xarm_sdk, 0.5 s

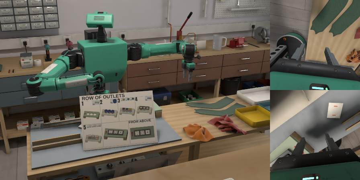R 472 -160 119, 1 0 -100, -55 -83 -1, 63. L 436 501 212, 1 -1 -100, 100 -8 1, 64. Base. Camera 2071 -631 942, -84 37 -39, 41 91 0
right.set_servo_cartesian([471.9, -160.0, 118.5, -179.7, -0.6, -33.5])
right.set_gripper_position(484)
left.set_servo_cartesian([436.4, 501.2, 211.9, 179.6, 0.6, 85.3])
left.set_gripper_position(494)
base.move(0.0, 0.0, 0.0)

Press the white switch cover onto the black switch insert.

right.set_servo_cartesian([473.0, -257.8, 85.7, -180.0, -0.3, -44.6])
left.set_servo_cartesian([436.3, 500.9, 212.1, 179.6, 0.4, 85.3])
